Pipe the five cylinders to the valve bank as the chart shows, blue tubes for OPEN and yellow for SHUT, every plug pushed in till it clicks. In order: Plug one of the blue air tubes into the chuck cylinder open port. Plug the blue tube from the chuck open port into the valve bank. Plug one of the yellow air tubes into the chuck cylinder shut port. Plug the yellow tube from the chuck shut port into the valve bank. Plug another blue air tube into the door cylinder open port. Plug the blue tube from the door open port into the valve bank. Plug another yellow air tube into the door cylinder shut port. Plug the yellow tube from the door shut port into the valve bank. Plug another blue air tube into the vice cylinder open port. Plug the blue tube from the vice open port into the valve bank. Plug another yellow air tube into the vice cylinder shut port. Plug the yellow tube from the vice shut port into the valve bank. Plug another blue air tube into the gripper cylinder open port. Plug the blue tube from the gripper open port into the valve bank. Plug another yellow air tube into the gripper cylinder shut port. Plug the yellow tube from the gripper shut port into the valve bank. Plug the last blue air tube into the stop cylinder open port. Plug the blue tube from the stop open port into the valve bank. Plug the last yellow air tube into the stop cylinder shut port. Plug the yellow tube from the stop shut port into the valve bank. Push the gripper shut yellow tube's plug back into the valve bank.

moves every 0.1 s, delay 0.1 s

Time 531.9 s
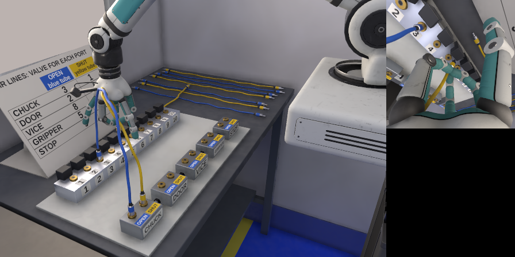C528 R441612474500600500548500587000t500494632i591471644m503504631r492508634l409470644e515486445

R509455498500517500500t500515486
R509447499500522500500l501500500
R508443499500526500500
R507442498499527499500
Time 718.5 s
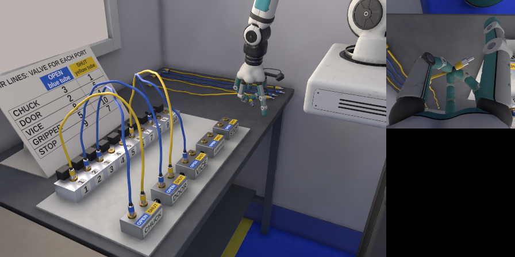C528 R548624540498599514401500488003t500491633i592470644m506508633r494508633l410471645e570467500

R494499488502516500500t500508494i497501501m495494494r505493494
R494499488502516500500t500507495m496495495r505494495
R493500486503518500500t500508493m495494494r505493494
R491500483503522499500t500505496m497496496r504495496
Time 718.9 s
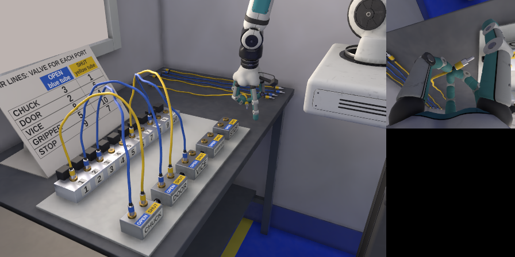C528 R545624535502598518401500512003t500491633i589471645m506508633r494508633l411471645e565467497

R490500481503524499500m496496496
R492500484503521499500t500507494m496495495r505494495
R497500491502512499500t500508493i501500500m495494494r505493494
R500500497t500509493m494493494r506492494
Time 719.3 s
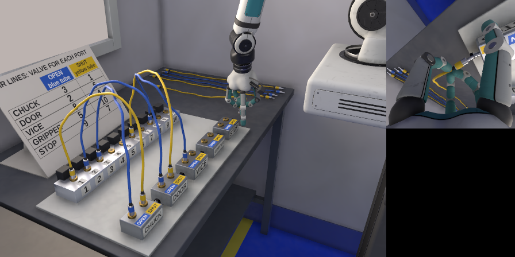C528 R541624528510597521410500543004t500491633i588471645m506508633r494508633l411471646e559467492

Rm495493494r505493494
Rt500506496i499500500m496496496r504495496
Rt500505496m497496496
hold
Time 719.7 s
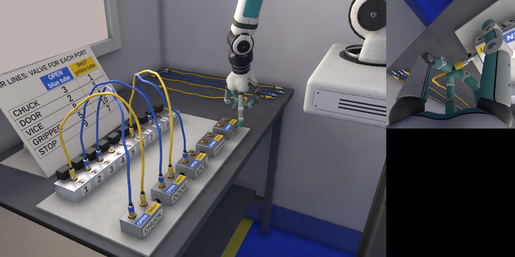C528 R541624527511597521411500546003t500491633i589471645m506508633r494508633l411471646e558467491

hold
Ri501500500
hold
hold
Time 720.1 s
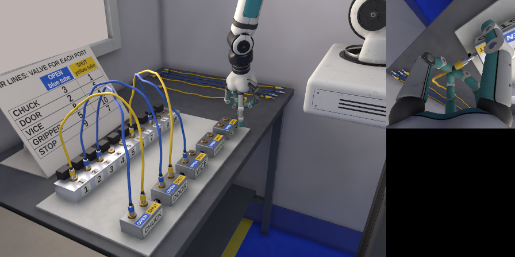C528 R541624527511597521411500546004t500491633i589471645m506508634r494508633l411471646e558467491

R502509501500502501500
R502517502500503501500i501500500m497497497r503496497l499500499
R501516502500502501500t500505497i502499499l497499498
R500510500t500504497i503499498l496499498
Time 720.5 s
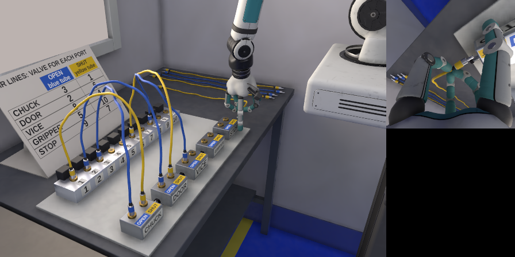C528 R541629528511597520412500548004t500491633i590471645m506508634r494508633l411471645e556470494

R499504495i504498498l495499498
R497500492i504498498l496499498
R497497494i504499498r503497497l496499498
R498495498498500501500i503499498l497499498
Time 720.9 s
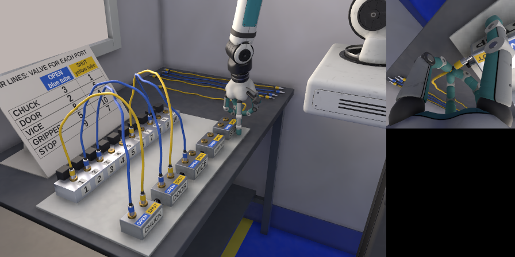C528 R540631526510597520413499549004t500490634i594469643m506508634r494508633l406470643e554472494

R499493498497500502500r503496497
R498491497496499502500t500505496i499500500l501500500
R496489496495499502500t500506496i497501502m497496496r504495496l503501502
R494488495495500503500t500506495i495502503l505501503
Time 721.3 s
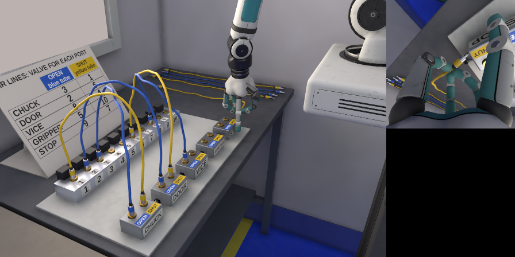C528 R539628525508598516412500548004t500490634i596469642m506508634r494508633l404469642e556470493

R494489493495500503500m497495496l505501503
R494491492495499503500i496501502l504501502
R495493491494499503500i497501501
R495494490494500503500t500507494
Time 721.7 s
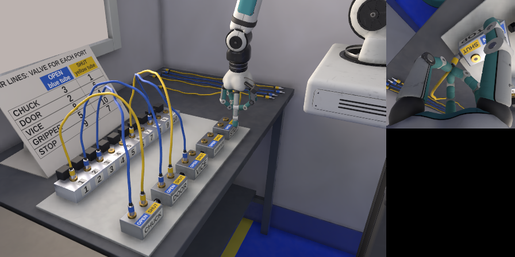C528 R535624522504600508412500547003t500490634i591470644m506506632r494508632l409470645e559467491

R494496488494500503500m496498497l501501500
R495498488495499503500
R497498493497499502500
Rr503494497
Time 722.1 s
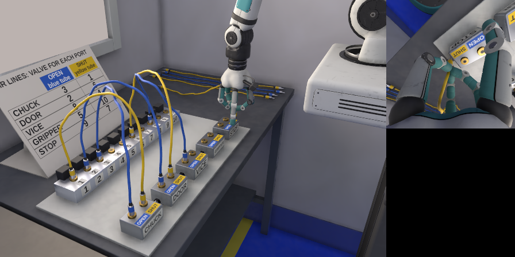C528 R533622517500600500412500547001t500490634i589471645m505504631r495508632l411471645e560465490

R501499500499500501500
R501500500
hold
Rt500508493i501500500m497498497r504494495l499499500
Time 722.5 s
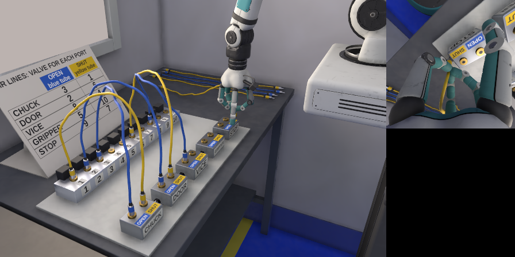C528 R533623517499600499412500547001t500490634i589471645m505504631r494508632l411471645e561465491

R501499499t500513489i503499499m494495494r507490492l497499499
R501498500t500517484m492491490r509487488
R503490503i500500499l500500499
R505480506500499500500t500517484i498500501l501500501
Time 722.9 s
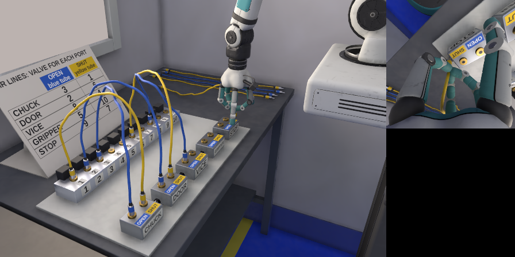C528 R533622517499600499411500547000t500491634i592470644m505504631r495508632l409470644e561465491

R504470504501497500500l502500501
R502462501500494500500i499500501
R500452497500491499500
R499444494500489499500l501501500
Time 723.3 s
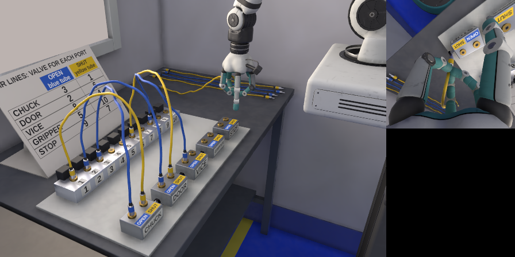C528 R534607518499600500409500540000t500491634i590470645m505504631r495508632l410470645e568457484

R498441491500488500500
R497440490500487500500
R495440488500486499500
R493441486500486499500
